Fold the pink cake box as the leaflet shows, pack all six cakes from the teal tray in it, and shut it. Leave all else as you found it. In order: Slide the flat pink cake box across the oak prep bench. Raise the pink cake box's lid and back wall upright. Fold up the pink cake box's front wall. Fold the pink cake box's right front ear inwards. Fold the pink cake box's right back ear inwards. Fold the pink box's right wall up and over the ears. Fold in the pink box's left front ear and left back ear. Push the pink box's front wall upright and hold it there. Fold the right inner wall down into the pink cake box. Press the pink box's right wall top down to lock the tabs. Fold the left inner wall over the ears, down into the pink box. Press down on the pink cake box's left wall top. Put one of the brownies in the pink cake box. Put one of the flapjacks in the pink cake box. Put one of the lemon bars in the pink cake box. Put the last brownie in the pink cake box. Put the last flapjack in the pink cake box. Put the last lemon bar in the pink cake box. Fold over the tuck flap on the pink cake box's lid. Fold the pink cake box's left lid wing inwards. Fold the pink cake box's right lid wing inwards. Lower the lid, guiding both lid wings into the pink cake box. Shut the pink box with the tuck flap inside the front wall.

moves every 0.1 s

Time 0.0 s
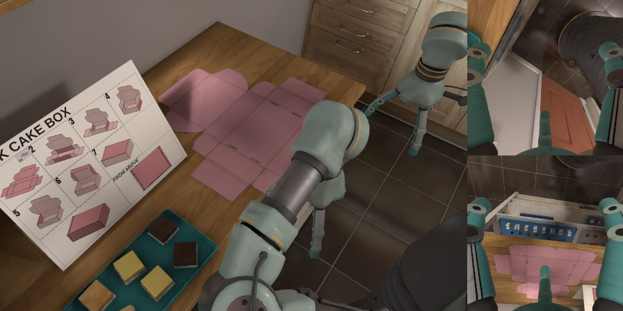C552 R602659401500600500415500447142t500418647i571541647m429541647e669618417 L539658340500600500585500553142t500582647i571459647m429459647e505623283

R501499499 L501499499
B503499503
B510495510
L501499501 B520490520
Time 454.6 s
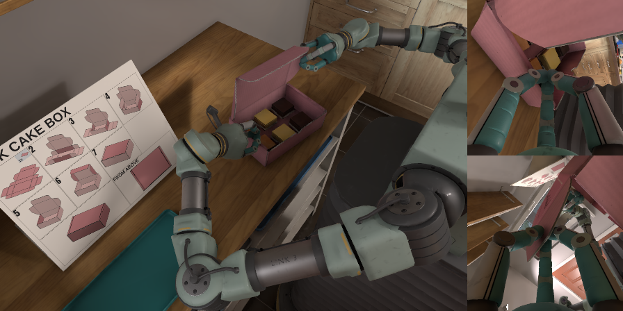C552 R552669473420499440560514421000t500490646i505504646m494504645e666663489 L516686414559550563534413536000t500509648i505501646m495501646e491668308

R505501491505504505500e510499497
R504501490505504505500
R504502490505505505500
R503502489504506506500
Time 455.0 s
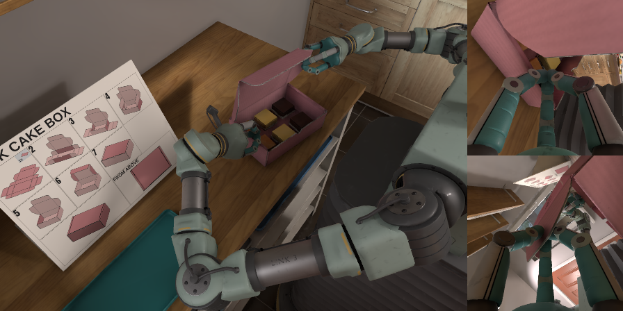C552 R554670471417497444554522419000t500490646i505504646m494504645e670663487 L516686414559550563534413536000t500509648i505501646m495501646e491668308

R503503488503507505500
R503503487501509505500
R502503487500510504500
R501503487499512503500
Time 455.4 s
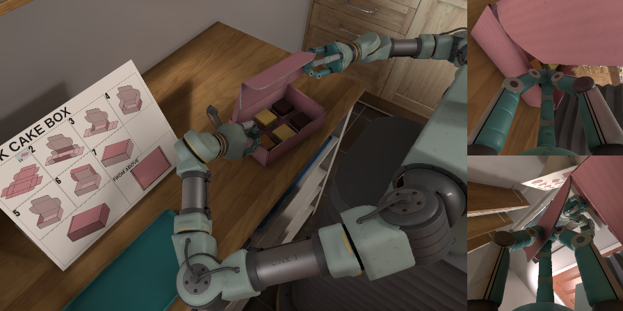C552 R555671469412493453544526414000t500490646i505504646m494504645e675665485 L516686414559550563534413536000t500509648i505501646m495501646e491668308

R500503487498513502500
R499502486497513502500
R498501486496513501500
R498500488497510501500
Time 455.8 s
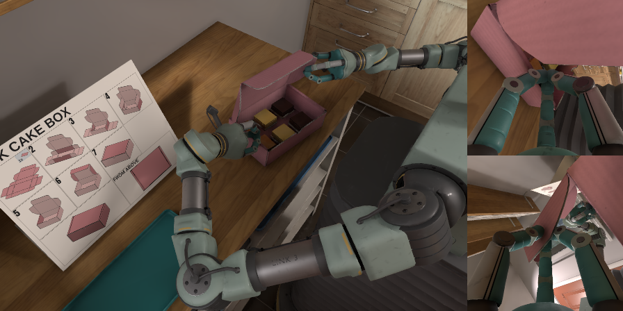C552 R555671466407490465532525408000t500490646i505504646m494504645e680669481 L516686414559550563534413536000t500509648i505501646m495501646e491668308

hold
R499500495499502500500
Rt500512493
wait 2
R502500494500499500500t500510495i489492491m512492492
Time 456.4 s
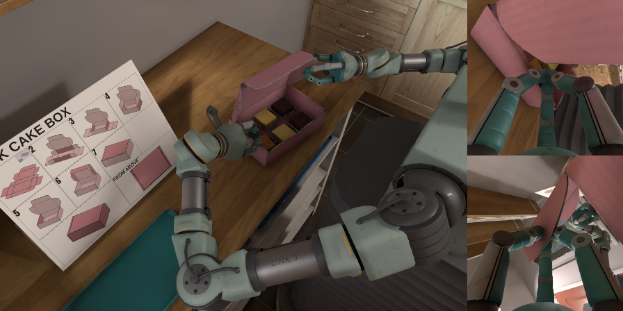C552 R555671465405490470527523406000t500490646i505504646m494504645e681671479 L516686414559550563534413536000t500509648i505501646m495501646e491668308

R504501491500498500500t500499498i500499497m500499497
R506501488t500487500i514507500m486507500
R506501488500497499500t500484501i518510501m481510501
R506501489501496499500t500484501
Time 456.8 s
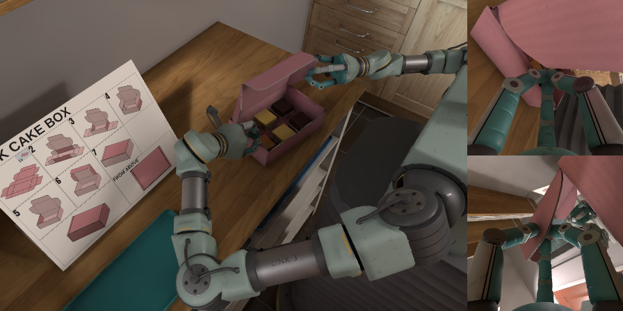C552 R557672462405490469528523407021t500478646i514509645m485508645e683671478 L516686414559550563534413536000t500509648i505501646m495501646e491668308

R506501491501495499500t500489500
R504501491501494499500
R502500492501492498500
R500499492501491498500t500502500
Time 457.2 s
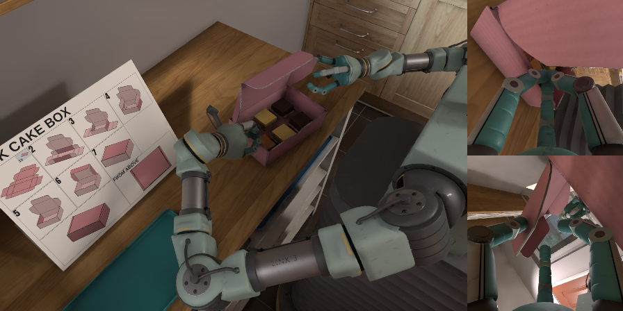C552 R558673460407491463534523409044t500465647i524514647m476514646e683669479 L516686414559550563534413536000t500509648i505501646m495501646e491668308

R499498492501490497500t500504500
R498498492500489497500t500506500
R497498492500489496500t500506499
R497498493499489496500t500506499
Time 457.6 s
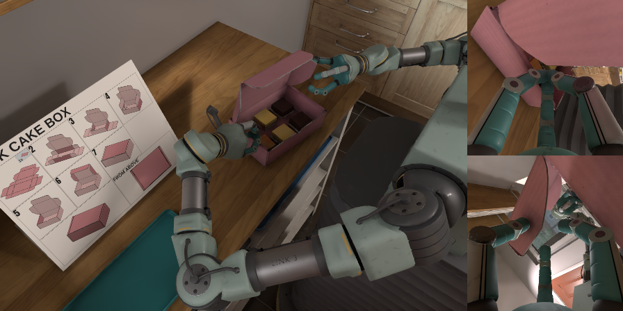C552 R558673458412494453545522413043t500468647i524514647m475514646e680665483 L516686414559550563534413536000t500509648i505501646m495501646e491668308

R497498494500489496500t500506499
R496498494500489496500
R495498494500490497500t500505500
R494498493500491497500t500505500
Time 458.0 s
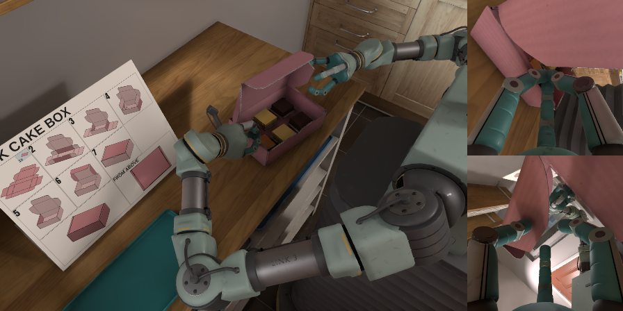C552 R557672456418498443555520419040t500472646i524514647m475514646e675663485 L516686414559550563534413536000t500509648i505501646m495501646e491668308

R494498493500492498500
R493499494500492498500
R493499495500493498500
R494499496t500500499
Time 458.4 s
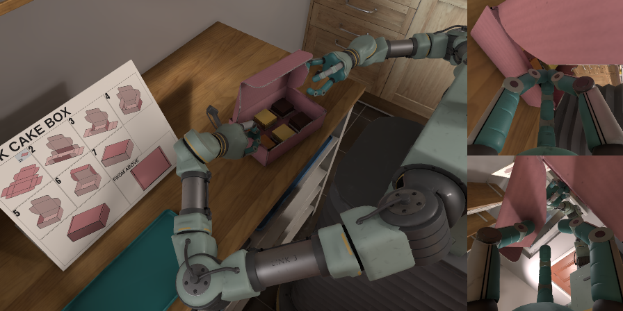C552 R556672454423499437562519424038t500476646i524514647m475514646e671664487 L516686414559550563534413536000t500509648i505501646m495501646e491668308

R496499497501497499500t500499500
Rt500497500
Rt500497501
Rt500496501
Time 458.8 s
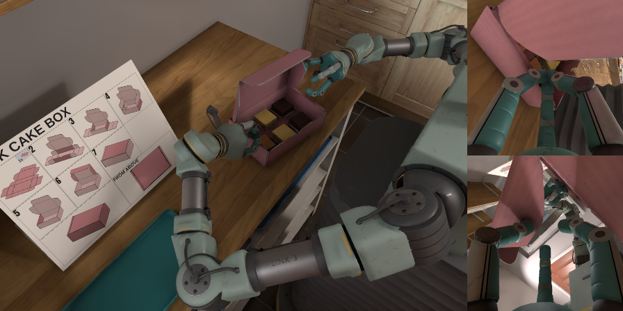C552 R555672454424500435564519426038t500475646i524514647m475514646e669664488 L516686414559550563534413536000t500509648i505501646m495501646e491668308

Lm528512477
R501499500t500488501i507504500m493504500
R505499503t500486501
R508499506t500487500
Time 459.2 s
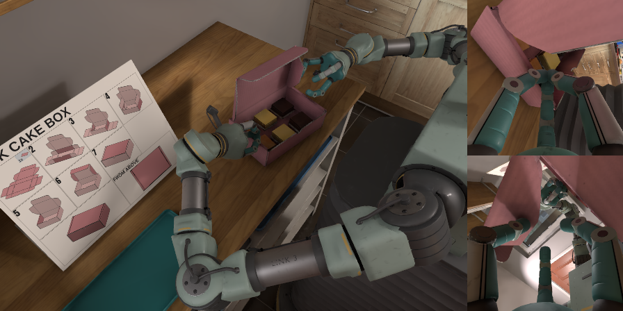C552 R555672454424500435564519426046t500469646i527516647m473516646e670663487 L516686414559550563534413536000t500509648i505501646m495501646e491668308

R509499507t500491500
R510499508
R511499508
R512499510500499500500t500499500 L501502499
